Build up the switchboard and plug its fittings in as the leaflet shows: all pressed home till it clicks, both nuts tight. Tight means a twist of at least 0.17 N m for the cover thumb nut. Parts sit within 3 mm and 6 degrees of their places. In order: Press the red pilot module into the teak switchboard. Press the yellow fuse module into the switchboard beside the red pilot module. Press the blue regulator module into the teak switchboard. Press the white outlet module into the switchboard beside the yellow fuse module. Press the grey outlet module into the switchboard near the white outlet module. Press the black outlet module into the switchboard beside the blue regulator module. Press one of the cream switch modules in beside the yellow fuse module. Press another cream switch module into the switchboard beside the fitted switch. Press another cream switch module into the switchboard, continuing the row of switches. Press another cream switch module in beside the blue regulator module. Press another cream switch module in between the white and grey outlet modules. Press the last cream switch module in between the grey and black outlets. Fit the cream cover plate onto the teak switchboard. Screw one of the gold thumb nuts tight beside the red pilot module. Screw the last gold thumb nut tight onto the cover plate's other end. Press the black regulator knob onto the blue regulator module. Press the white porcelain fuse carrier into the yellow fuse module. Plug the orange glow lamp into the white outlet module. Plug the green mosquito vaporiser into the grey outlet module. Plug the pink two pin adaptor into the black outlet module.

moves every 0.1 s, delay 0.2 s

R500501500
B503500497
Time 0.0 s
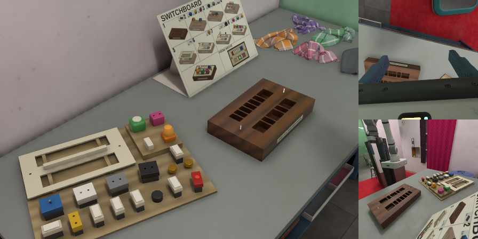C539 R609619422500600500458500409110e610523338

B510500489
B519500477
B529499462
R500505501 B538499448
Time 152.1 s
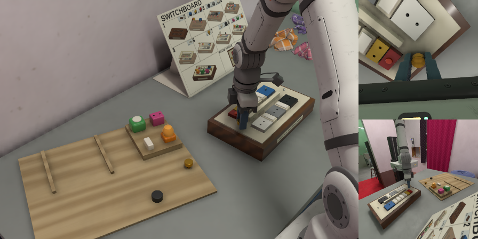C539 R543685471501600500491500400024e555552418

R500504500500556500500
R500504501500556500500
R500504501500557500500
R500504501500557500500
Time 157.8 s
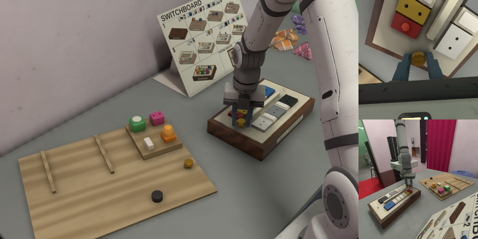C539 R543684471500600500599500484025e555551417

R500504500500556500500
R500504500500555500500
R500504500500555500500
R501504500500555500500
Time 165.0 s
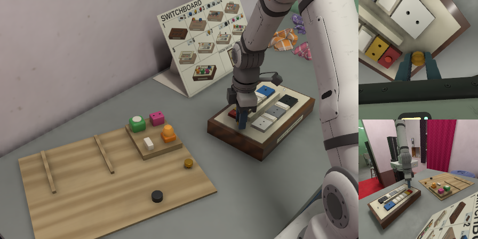C539 R543684471500600500492500400024e555552418

R501504499500555500500
R500504498500556499500
R500504498500556499500
R500504498500555500500
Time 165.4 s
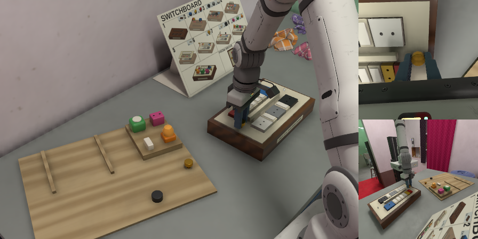C539 R543684471500600500425500434024e555552418

R500504498500555500500
R500504497499555500500
R500503497499556500500
R499503498499556500500
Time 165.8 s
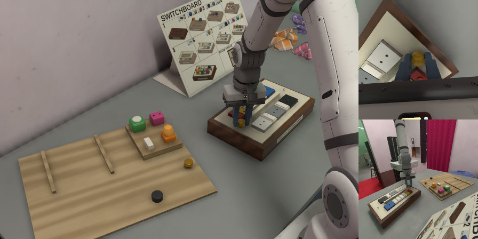C539 R543684471500600500400500495024e555552418

R499504498500555501500
R499504498500555501500
R499504498500555501500
R499504498500556501500
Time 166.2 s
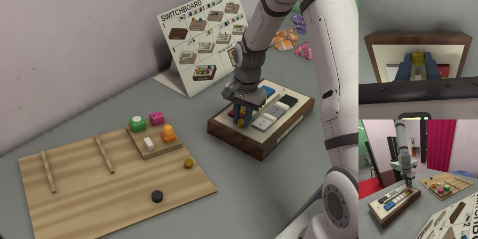C539 R543684471500600500425500566024e555552418

R498504499500556501500
R498504499500555501500
R498504499500555501500
R498504499500555500500
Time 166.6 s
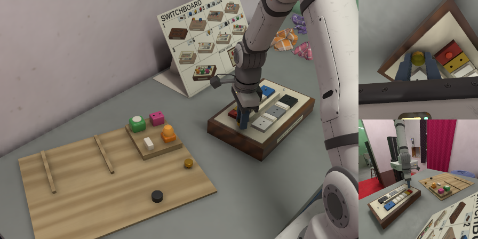C539 R543684471500600500502500600024e555551417

R498504499500556500500
R498504500500556500500
R498504500500552501500
R499503500501533501500
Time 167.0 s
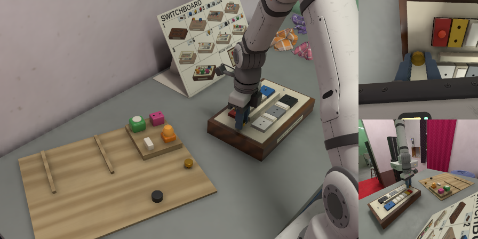C539 R543684471500600500572500570024e555551417

R499503501501514500500
hold
R499503501500500500500
hold
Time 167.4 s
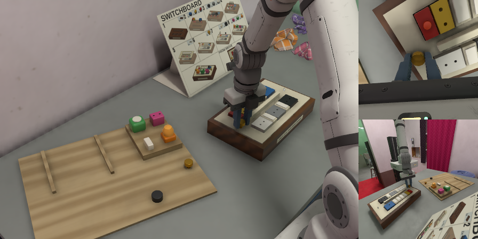C539 R543684471500600500589500545024e555551417

hold
R499503501500492500515
R499503501500482500508
R499503500500465500500
R499504499500451500500
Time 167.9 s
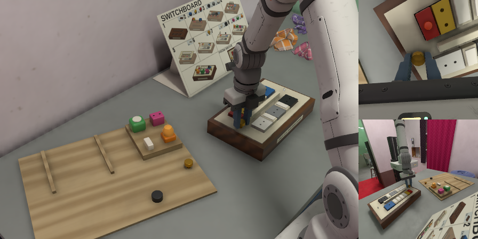C539 R543684471500600500584500555030e555551417

R500504500500444501500
R500504500500442501500
R500504500500442500500
R500503500500442500500
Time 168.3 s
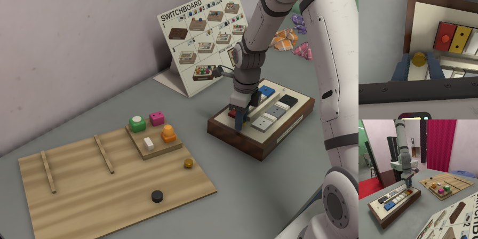C539 R543684471499600500526500596032e555551417

R500503500500442500500
R501504500500442500500
R500504499500442500500
R500504499500442500500
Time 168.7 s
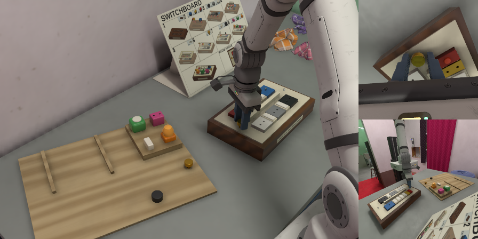C539 R543684471500600500457500590032e555551417

R500504500500442500500
R500504500500442500500
R500504500500443500500
R500504500500443500500
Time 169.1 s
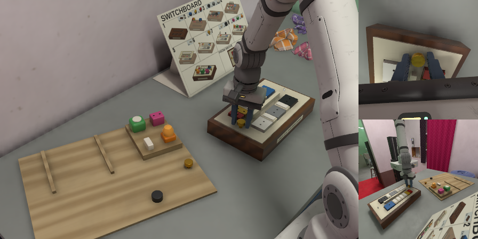C539 R543684470500600500402500521032e555551417

R501504500500442500500
R501504500500442500500
R500504500500442500500
R500504500500442500500
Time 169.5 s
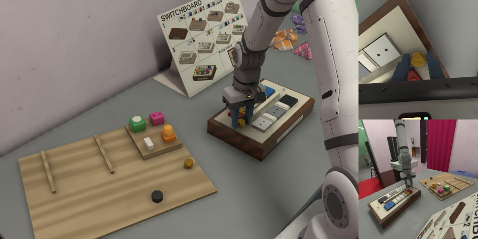C539 R543684470500600500417500444032e555552418

R500504500500442500500
R500504500500443500500
R500504500500443500500
R500504500500442500500
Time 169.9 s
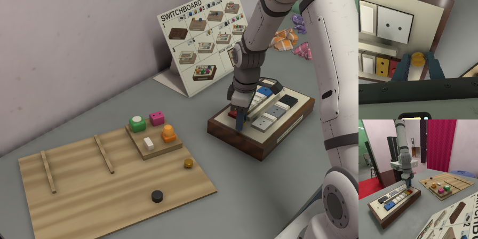C539 R543684471500600500482500402032e555552418

R500504500501442500500
R500504500501442500500
R500503500500442500500
R500503500500442500500
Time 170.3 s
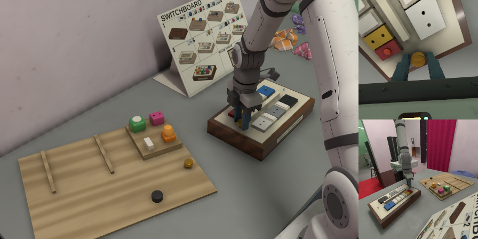C539 R543685471500600500551500414032e555552418

R500504500500442500500
R500504500500450500480
R500504500500486500500
R500504500500526500500
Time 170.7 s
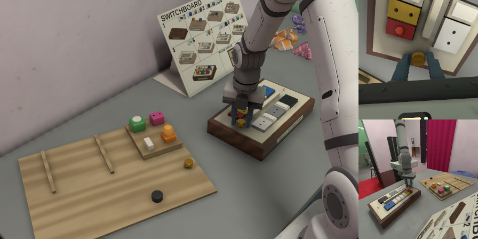C539 R543685471500600500599500484032e555551417

R500504499500550500500
R500503499500556500500
R500503499500556500500
R500503499500556500500
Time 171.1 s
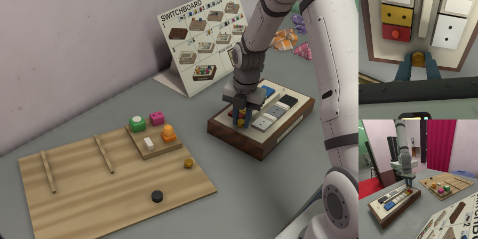C539 R543685471500600500578500438024e555551417

R500504499500556500500
R500504499500555500500
R500504499500555500500
R500504499500555500500
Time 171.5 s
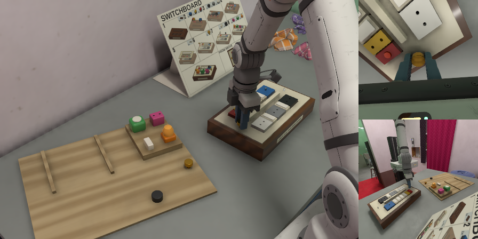C539 R543685471500600500512500401024e555552418

R500504499500556500500
R500504499500555500500
R500503499500555500500
R500503498500555500500
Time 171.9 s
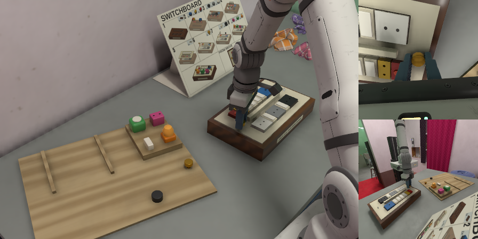C539 R543685471500600500447500415024e555552418

R500503498500556500500
R499503498500556500500
R499504498500556500500
R499504498500555500500
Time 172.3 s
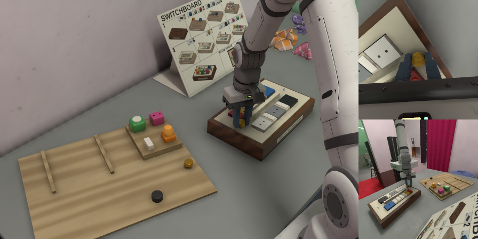C539 R543685471500600500401500486024e555552418

R499503498499555500500
R499503498499555500500
R499503498500555500500
R500503498500555500500
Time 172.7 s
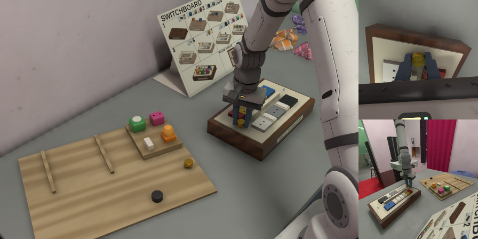C539 R543685471500600500419500559024e555552418

R500503498500556501500
R500503499500556501500
R500503499500555501500
R500503499500555500500
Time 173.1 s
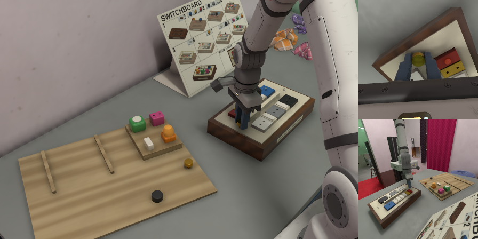C539 R543685471500600500474500597024e555551417

R500503499500555500500
R500503499500556500500
R500503499500556500500
R500503499500552500500
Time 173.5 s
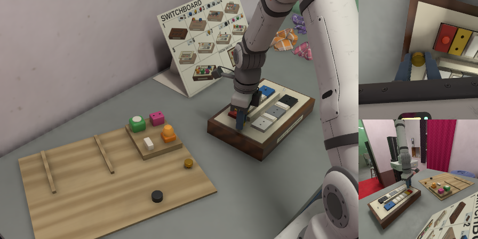C539 R543685471500600500548500588024e555551417

R500503499500534500500
hold
hold
hold
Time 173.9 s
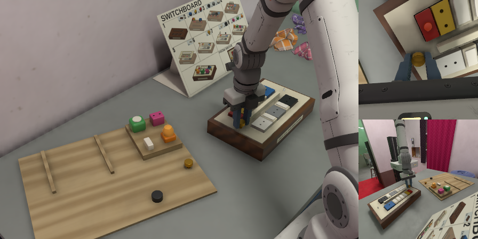C539 R543685471500600500589500545024e555551417

R500503499500492500514
R500502499500482500508
R500502499500466500500
R500502499500452500500
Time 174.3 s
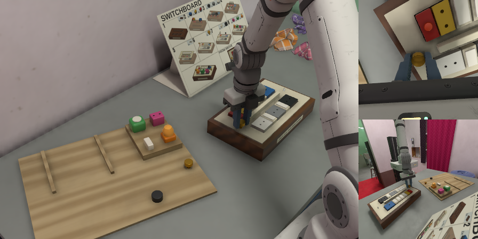C539 R543685471500600500584500554024e555551417

R500504500500445500500
R500504501500444500500
R500504500500445500500
R500503500500444500500
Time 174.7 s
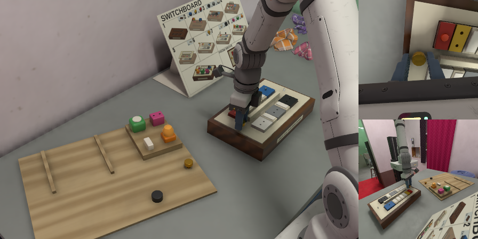C539 R543684471500600500528500596032e555551417

R500504500500444500500
R500504500500444500500
R500504499500445500500
R500504499500444500500
